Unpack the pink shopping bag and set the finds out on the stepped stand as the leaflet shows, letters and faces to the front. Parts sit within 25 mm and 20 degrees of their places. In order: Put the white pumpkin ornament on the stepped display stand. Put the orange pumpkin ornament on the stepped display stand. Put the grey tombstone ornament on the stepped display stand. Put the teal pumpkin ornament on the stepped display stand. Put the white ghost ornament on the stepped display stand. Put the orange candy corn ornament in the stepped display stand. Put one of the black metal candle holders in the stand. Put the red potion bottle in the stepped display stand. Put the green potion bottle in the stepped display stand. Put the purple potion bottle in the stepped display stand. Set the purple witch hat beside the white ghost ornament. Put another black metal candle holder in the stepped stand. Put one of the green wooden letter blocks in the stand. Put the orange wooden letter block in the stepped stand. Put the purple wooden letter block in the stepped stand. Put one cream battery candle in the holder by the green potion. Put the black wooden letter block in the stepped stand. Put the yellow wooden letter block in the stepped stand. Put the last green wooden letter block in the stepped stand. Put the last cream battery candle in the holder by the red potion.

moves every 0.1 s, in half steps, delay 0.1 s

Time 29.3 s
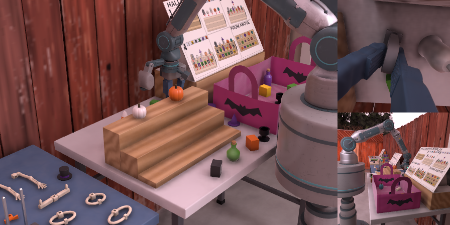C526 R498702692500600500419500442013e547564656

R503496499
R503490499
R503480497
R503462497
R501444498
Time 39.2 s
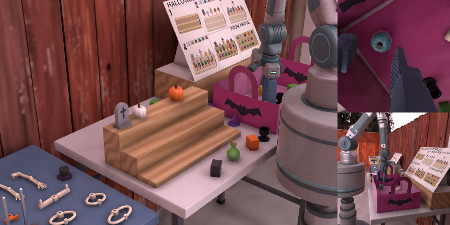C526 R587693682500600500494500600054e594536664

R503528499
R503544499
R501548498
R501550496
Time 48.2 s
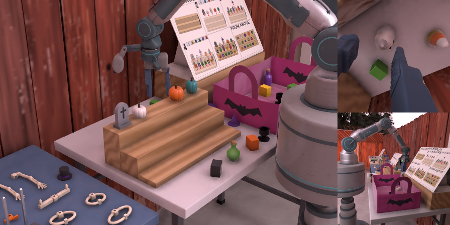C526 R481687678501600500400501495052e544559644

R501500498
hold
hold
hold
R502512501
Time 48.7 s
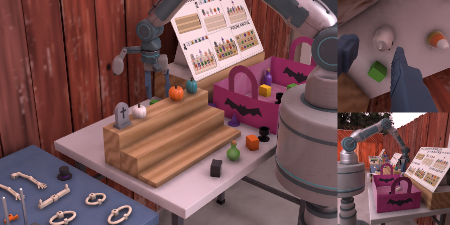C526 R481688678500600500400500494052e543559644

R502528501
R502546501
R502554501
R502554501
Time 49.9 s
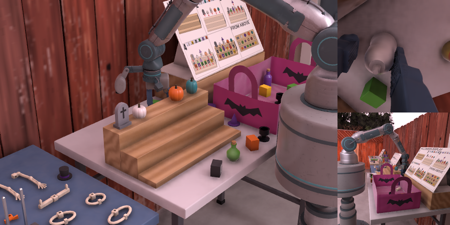C526 R482706678500600500400500494052e538570647

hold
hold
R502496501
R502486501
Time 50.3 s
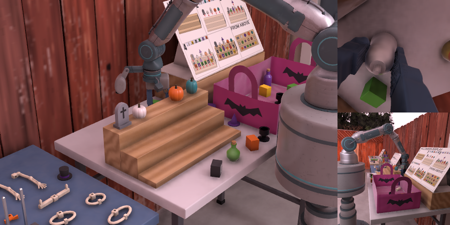C526 R482706678500600501400500494037e538570647

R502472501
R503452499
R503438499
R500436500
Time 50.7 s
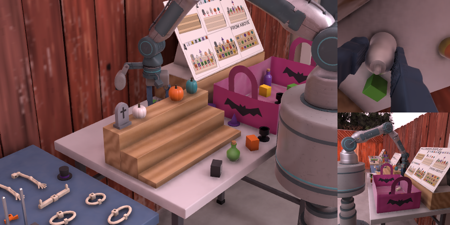C526 R482701678500600501400500494039e540567647

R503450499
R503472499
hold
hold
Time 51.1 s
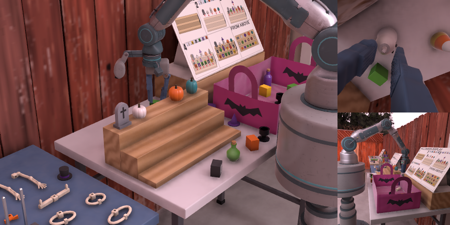C526 R482691678500600501400500494027e543560645

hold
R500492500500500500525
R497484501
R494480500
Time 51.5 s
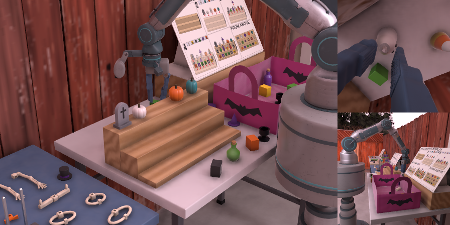C526 R482691678500600500400500494027e543560645

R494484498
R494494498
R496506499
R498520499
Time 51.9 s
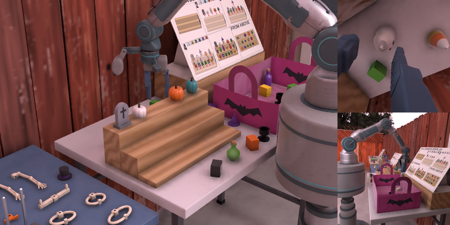C526 R480688678500600501400500494052e543560644

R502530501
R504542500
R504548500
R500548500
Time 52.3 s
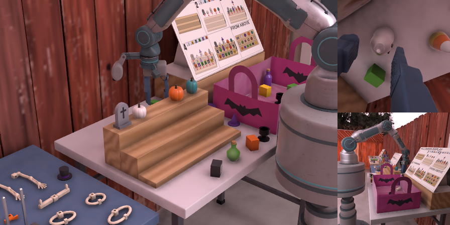C526 R480695678500600500400500494052e541564645

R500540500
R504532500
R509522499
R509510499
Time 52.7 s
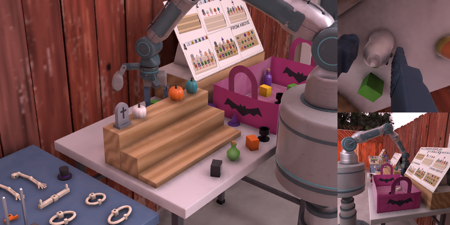C526 R480704678500600500400500494052e538570647

hold
hold
R502496501500500500475
hold
hold
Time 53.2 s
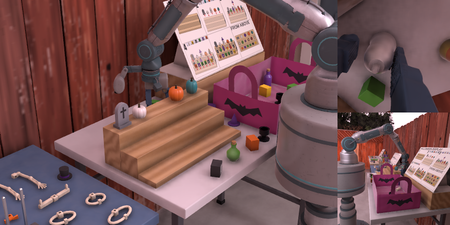C526 R481706678500600500400500494052e538571647

hold
hold
hold
R501496498
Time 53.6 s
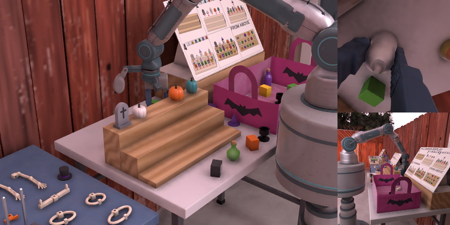C526 R481705678500600500400500494037e538571647

R500486500
R502472501
R502452501
R503438499
R503438499
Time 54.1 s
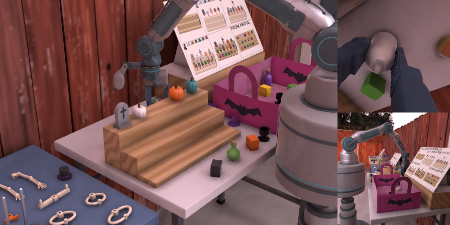C526 R481701679500600501400500494037e539567646

R504450501
R504472501
hold
R502498501
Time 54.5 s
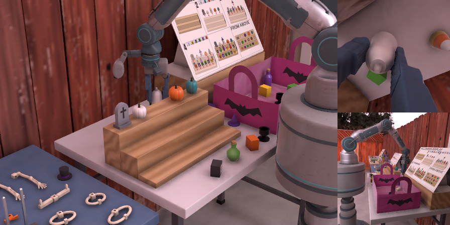C526 R481691679500600501400500494037e542561645

hold
hold
R503496499
R503492497500496500500
R505488493500488500500
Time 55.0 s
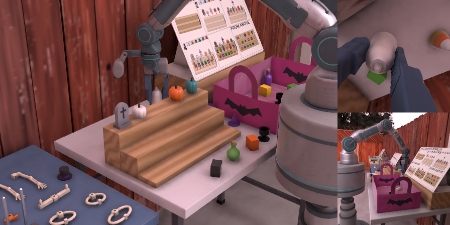C526 R481691679500600500400500494037e542561645

R506480485500476500500
R507470477500462500500
R510458468498448499500
R513448460498436499500
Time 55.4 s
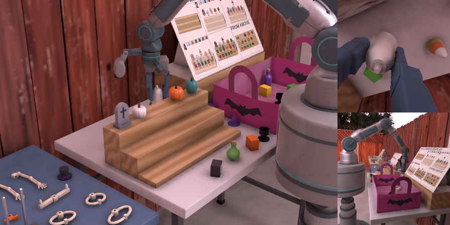C526 R482688676500600501402500478037e544558643

R515444456498428499500
R515442456500426500500
R514442458500426500500
R512442458498426499500
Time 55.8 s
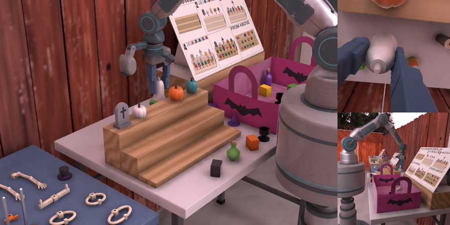C526 R484677668500600500425500434037e548548637

R514446458499424497500
R514448458499424497500
R516454459500424500500
R517460457500422500500
